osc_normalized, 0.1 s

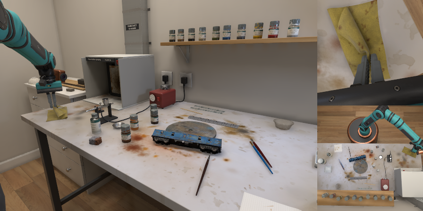R 855 142 50, 0 0 -100, -34 94 0, 6. Camera -163 -304 332, 95 -9 -29, -11 -99 -2

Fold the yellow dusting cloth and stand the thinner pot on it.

[-0.007, 0.020, -0.051, 0.000, 0.000, 0.000, 0.88]
